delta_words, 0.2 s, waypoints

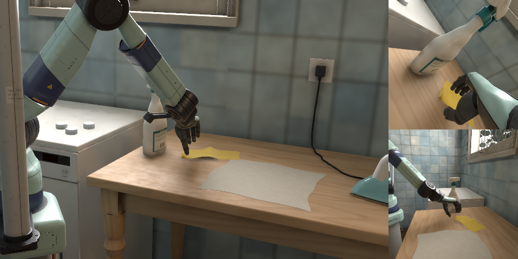R -8 440 1443, 19 95 26, -7 -25 97, 46, tips 15 17 124, 21 77 125, 4 77 125, -12 78 122, -28 80 109. Camera 489, 1 26 97, 100 -4 0

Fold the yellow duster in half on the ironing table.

R right 16 up 2 away 3 tipnear 3 ccw 6 open 9t500495500i500505500m500504500r500504500l500505500
